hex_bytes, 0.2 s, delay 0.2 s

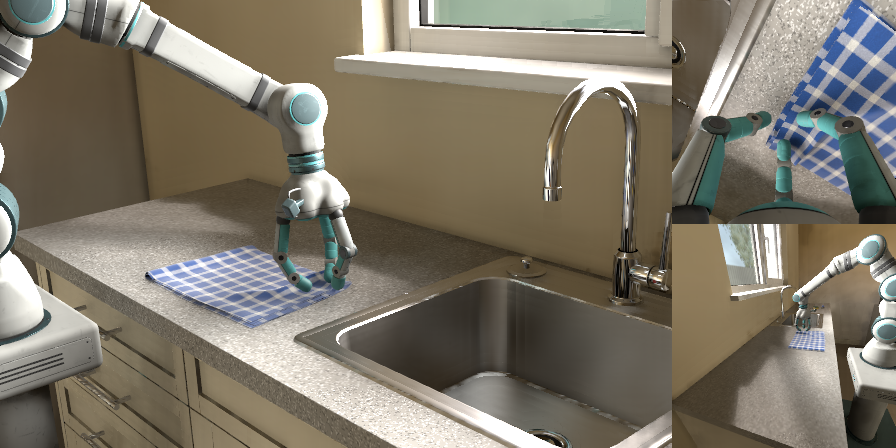R -46 508 1373, 9 99 -10, -69 14 71, 42, tips 0 -31 179, 27 15 179, -27 16 179. Camera 538, -1 29 96, 100 5 0

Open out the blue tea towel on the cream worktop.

7FA80F815800800800D2E8008208007E87F38008197EE800
